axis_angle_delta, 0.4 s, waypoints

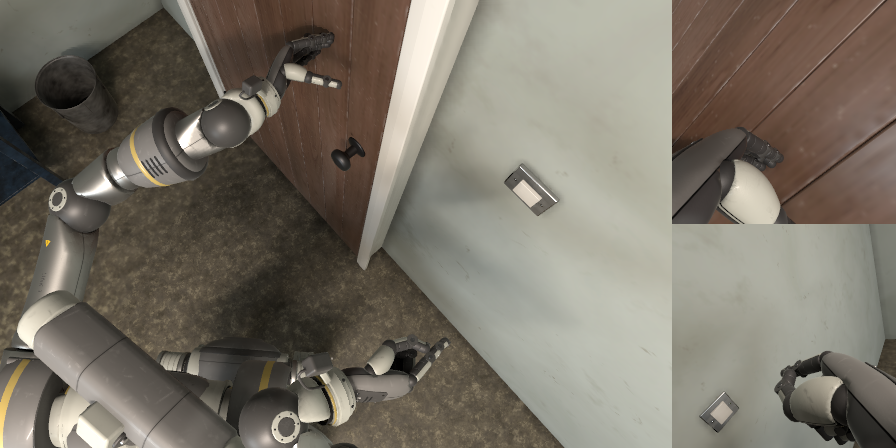R 265 -369 1423, 84 -31 -45, -40 -91 -12, 0, tips 28 66 79, 24 89 104, 4 34 53, -9 31 50, -18 32 46. L 690 -244 1350, 20 -98 -8, -97 -21 12, 81, tips 13 10 103, 14 -84 106, 3 -86 106, -11 -90 102, -24 -88 86. Camera 219 -284 2088, 26 2 -97, 7 -100 0

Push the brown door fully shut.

right position: 1.3 -0.7 -0.4; rotation: 0.74 0.67 0.04 0.2; thumb: 0.0 0.0 0.1; index: 0.0 0.3 -0.2; middle: 0.0 0.0 0.0; ring: 0.0 0.0 0.0; little: 0.0 0.0 0.0
left position: -0.2 -0.4 -0.4; rotation: 0.05 0.34 -0.94 1.5; index: 0.5 -0.9 -0.3; middle: 0.2 -0.6 -0.1
